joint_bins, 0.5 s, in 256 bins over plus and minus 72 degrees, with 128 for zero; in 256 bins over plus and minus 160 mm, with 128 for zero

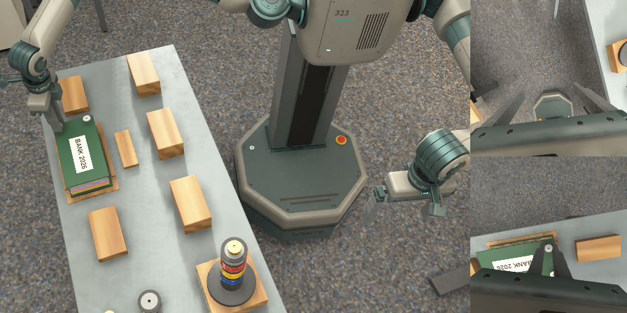R joints 57 116 -84 84 107 -68 -118, 191 -844 881, 0 0 -100, -100 9 0, 19. L joints 85 6 -62 79 79 -115 70, 639 -27 1026, 0 0 -100, 0 -100 0, 128. Torso joints 655. Base. Camera 1058 -481 1986, -54 10 -84, 12 99 4

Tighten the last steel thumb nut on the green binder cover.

116 128 132 127 135 134 226 0 128 128 128 128 128 128 128 255 128 128 128 128
